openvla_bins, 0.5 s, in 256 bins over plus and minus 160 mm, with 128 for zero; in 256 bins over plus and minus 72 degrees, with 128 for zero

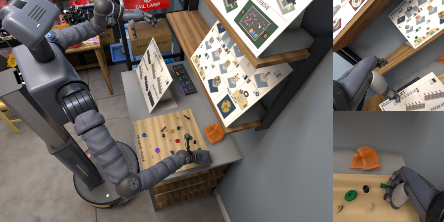R 190 235 1155, 5 12 99, 100 6 -6, 0, tips 18 36 106, 19 53 107, 7 44 67, -10 40 60, -21 41 54. L -106 -399 1016, 40 46 79, -89 41 21, 96, tips 15 12 123, 21 -106 124, 4 -106 125, -13 -107 122, -28 -104 102. Base. Camera 1082, -1 -58 -81

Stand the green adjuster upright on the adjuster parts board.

127 121 113 91 126 130 0 128 128 128 128 128 128 128 128 126 128 129 126 127 128 127 128 128 128 128 128 128 255 128 128 128 128 128 128 128 128 128 128 128 128 128 128 128 128 128 128
